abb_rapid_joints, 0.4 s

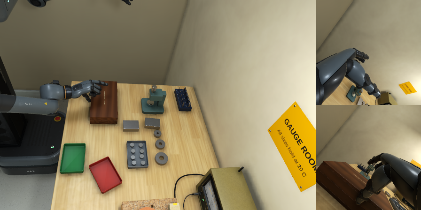R joints -10 49 -44 91 -113 -34 154, 448 -172 850, 67 19 -71, 69 19 70, 73, tips 17 -15 121, 29 105 124, 6 44 75, -13 40 67. L joints 4 22 -5 134 -157 53 -79, 538 58 1237, 53 -84 -10, -82 -54 18, 96, tips 17 13 122, 29 -106 124, 6 -107 125, -18 -107 121. Torso joints 781. Camera 482 -957 1674, 23 64 -73, 97 -13 19
T_ROB_R: MoveAbsJ [-9.7,48.9,-44.2,91.4,-112.9,-34.2,153.6], vmax, fine, tool0;
T_ROB_R: g_MoveTo 72.9;
T_ROB_R: Set_thumb [17.1,-15.0,121.1];
T_ROB_R: Set_index [29.0,104.9,123.5];
T_ROB_R: Set_middle [5.6,44.0,75.1];
T_ROB_R: Set_ring [-13.1,39.9,66.9];
T_ROB_L: MoveAbsJ [3.6,22.4,-5.3,134.4,-157.2,52.6,-78.9], vmax, fine, tool0;
T_ROB_L: g_MoveTo 96.0;
T_ROB_L: Set_thumb [16.8,12.6,122.0];
T_ROB_L: Set_index [29.1,-105.9,123.5];
T_ROB_L: Set_middle [5.6,-106.9,124.6];
T_ROB_L: Set_ring [-18.0,-107.0,121.0];
Set_torso [781.5];

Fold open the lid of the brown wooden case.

T_ROB_R: MoveAbsJ [-11.6,50.0,-40.5,97.1,-107.0,-28.9,147.2], vmax, fine, tool0;
T_ROB_R: g_MoveTo 57.9;
T_ROB_R: Set_thumb [17.1,-11.0,122.1];
T_ROB_R: Set_index [29.1,104.9,123.5];
T_ROB_R: Set_middle [5.6,44.0,75.0];
T_ROB_R: Set_ring [-13.2,39.8,67.7];
T_ROB_L: MoveAbsJ [3.6,22.4,-5.3,134.3,-157.1,52.6,-78.9], vmax, fine, tool0;
